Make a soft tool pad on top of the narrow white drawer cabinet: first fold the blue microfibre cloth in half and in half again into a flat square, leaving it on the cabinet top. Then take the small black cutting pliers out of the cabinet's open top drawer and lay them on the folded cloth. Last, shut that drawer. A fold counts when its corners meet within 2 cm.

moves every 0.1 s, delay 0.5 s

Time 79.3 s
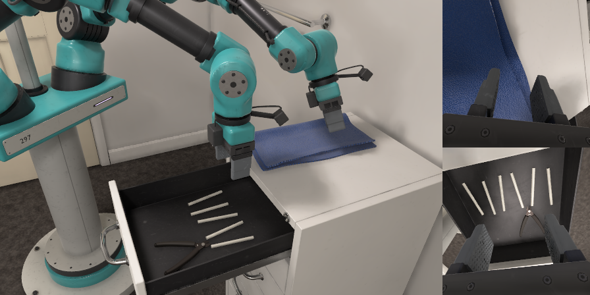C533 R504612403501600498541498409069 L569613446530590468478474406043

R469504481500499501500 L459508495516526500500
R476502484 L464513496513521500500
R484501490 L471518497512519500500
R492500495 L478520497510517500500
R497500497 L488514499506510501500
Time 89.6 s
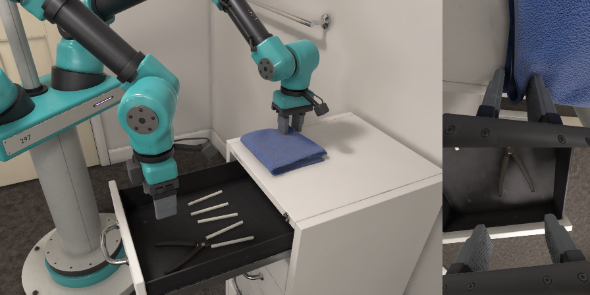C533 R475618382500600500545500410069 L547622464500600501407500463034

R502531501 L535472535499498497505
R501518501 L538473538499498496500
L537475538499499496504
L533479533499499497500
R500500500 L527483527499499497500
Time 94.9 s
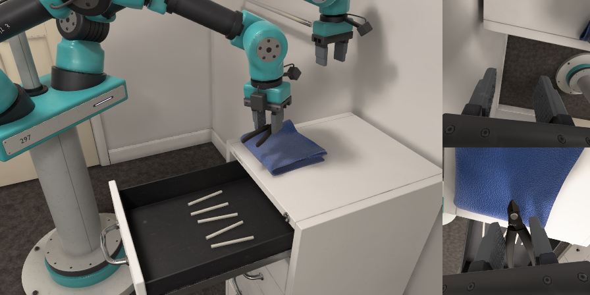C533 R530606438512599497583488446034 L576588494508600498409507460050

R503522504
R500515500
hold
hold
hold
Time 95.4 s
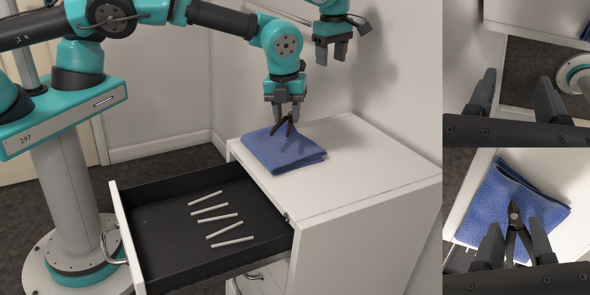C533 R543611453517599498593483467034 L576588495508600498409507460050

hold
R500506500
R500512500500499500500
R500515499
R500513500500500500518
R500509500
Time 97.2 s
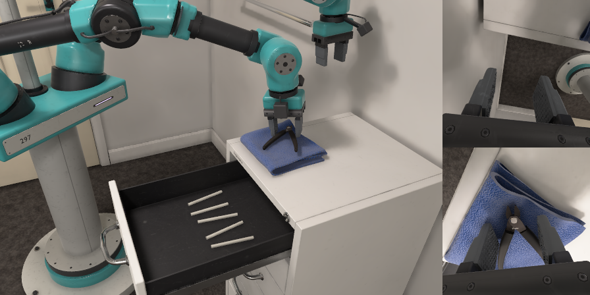C533 R543617452517598498593483467053 L576588494508600498409507460050

R467503478510526504495
R466503476510526504500
R466503476509525504495
R466502477509525504500
R467502477509525504495
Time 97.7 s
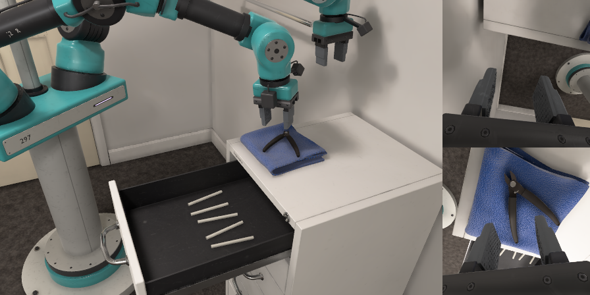C533 R534610446514599502583489446047 L576588495508600498409507460050

R466502475510526505500
R466503476510526505495
R468502477509525504500
R468502477509524504495
R467502476509525504500
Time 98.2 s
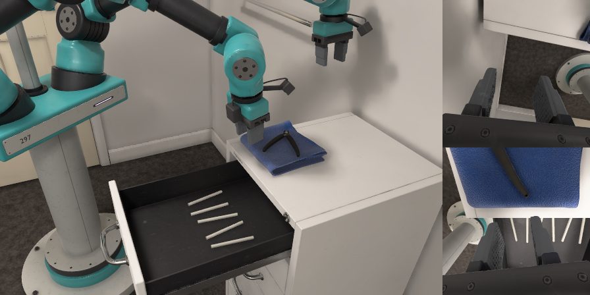C533 R516611433511598514548507413033 L576588495508600498409507460050

R467503476509526504495
R468502477509525504500
R468502476510524504494
R467502476510525504500
R467503476509525504497
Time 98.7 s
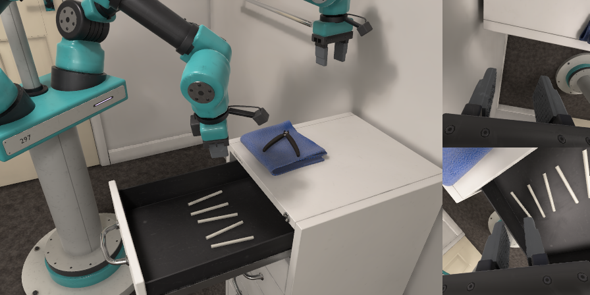C533 R498613420513596526501526404022 L576588495508600498409507460050

R468502476509525504500
R469502476510525505500
R474503480509525504500
R476503483509524504493
R475504483507518502500
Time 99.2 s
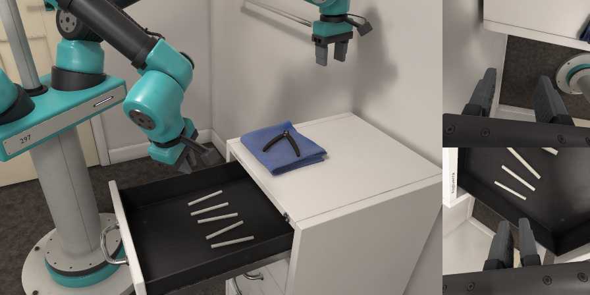C533 R478614405523591535451542423006 L576588494508600498409507460050

R471505480505511500500
R464509478503505498500
R458512474503502496500
R455515474503500494500
R459518478502500494500
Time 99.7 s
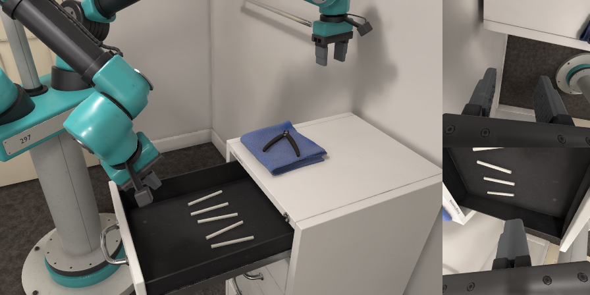C533 R465616395532587538423547457000 L576588495508600498409507460050

R472525485501500496500
R486531492
R497531498
R501526500
R502516501501500500500
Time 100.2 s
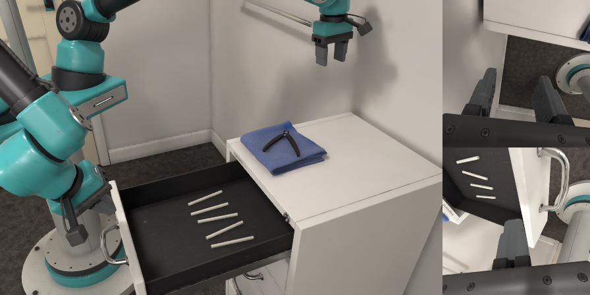C533 R444622382541582541424555466000 L576588494508600498409507460050

hold
R500500500
hold
R501500501
R508499504
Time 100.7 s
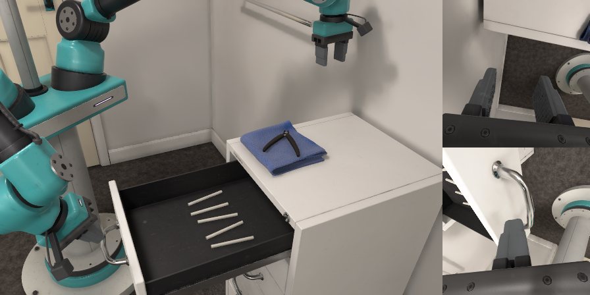C533 R439637379543580542425557467000 L576588494508600498409507460050

R515499507499500500500
R518500508
R520500509
R526500511
R532500514
R542500518
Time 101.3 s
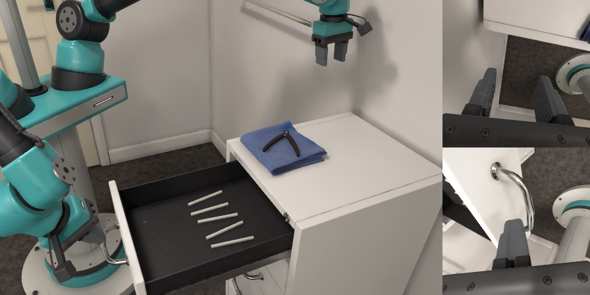C533 R440637379543580542425557467000 L576588494508600498409507460050

R547500520 L500500500
R550500522
R551500522
R550501522
R550501521
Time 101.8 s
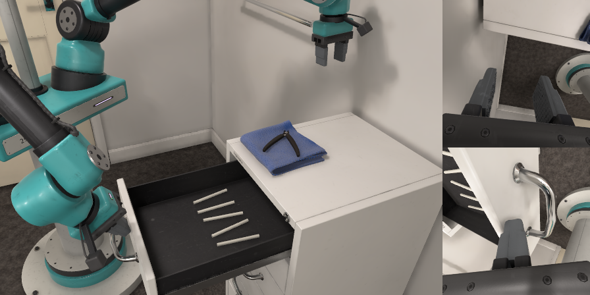C533 R453637385543580541425557466000 L576588494508600498409507460050

R548501521
R547500521
R540500518
R534501515
R530501513
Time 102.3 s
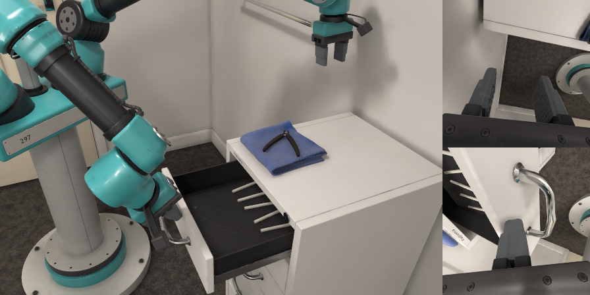C533 R479637397543580541425557466000 L576588494509600498409507460050

R526501512
R522500510
R517500507
R513500506
R511500505
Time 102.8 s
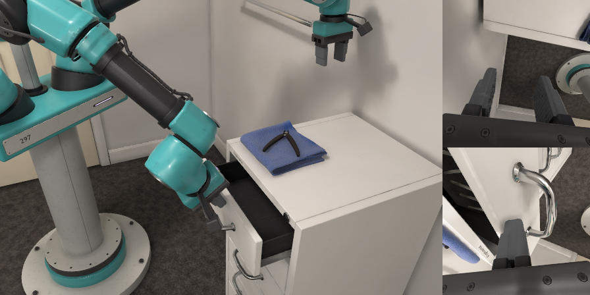C533 R502637407543580541425557466000 L576588494509600498409507460050

R510500504
R510500504
hold
R502500501
L500500500
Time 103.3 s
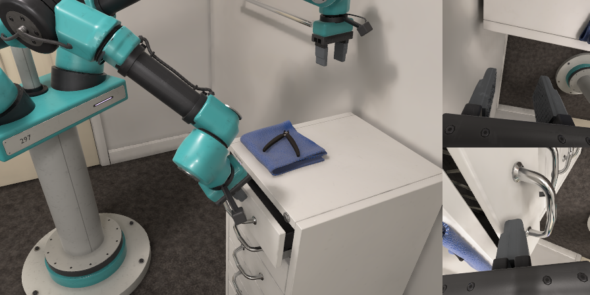C533 R513637412543580541425557466000 L576588494508600498409507460050

R500500500
hold
hold
R492494496500500500511
R483486492500500500524
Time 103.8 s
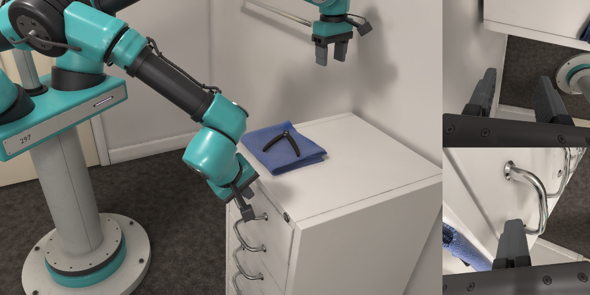C533 R516637414543580542425557466000 L576588494508600498409507460050

R478479490500500501500
R477475492499500502530
R477467494498500504500
R478462496498500507525
R478459496497500508500
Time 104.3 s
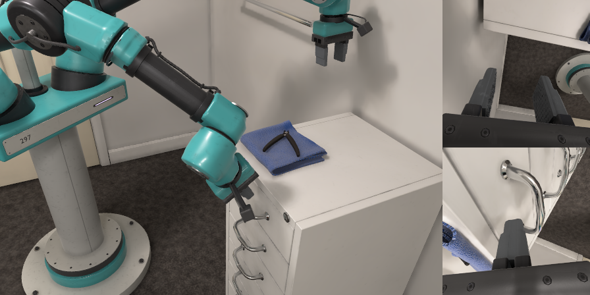C533 R515636413543580542425557466000 L576588495508600498409507460050

R479460497497499508516
R482465498497499506500
R486474498498500505500
R492486499
hold
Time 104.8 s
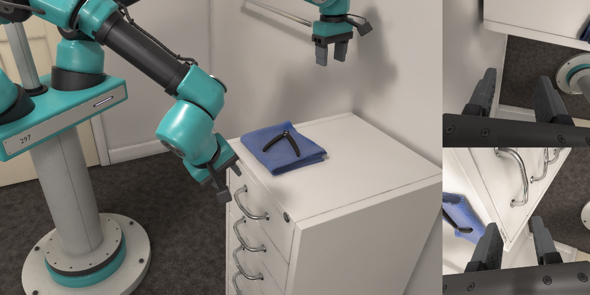C533 R503620409538583540422552465044 L576588495508600498409507460050

hold
hold
hold
hold
hold
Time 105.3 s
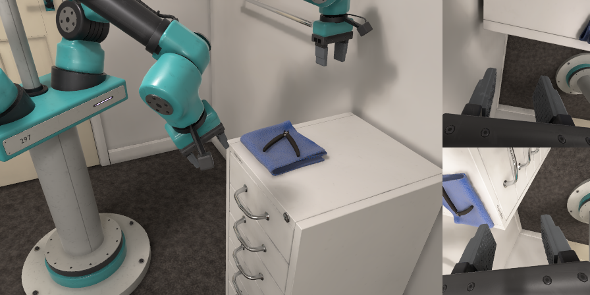C533 R494604408530588536417543463060 L576588495508600498409507460050

hold
hold
hold
hold
hold
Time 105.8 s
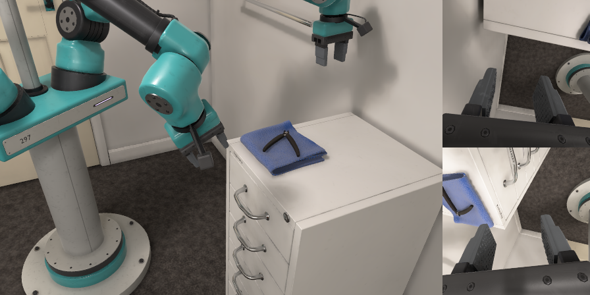C533 R494604408530588536417543463060 L576588494508600498409507460050

hold
hold
hold
hold
hold
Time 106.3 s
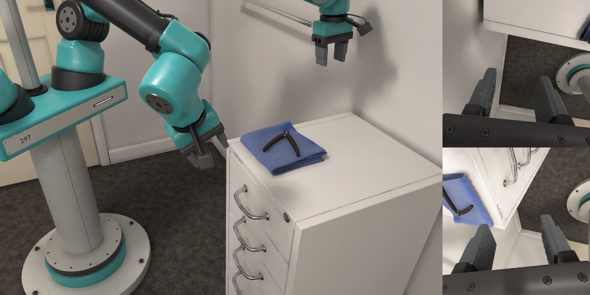C533 R494604408530588536417543463060 L576588494508600498409507460050

done
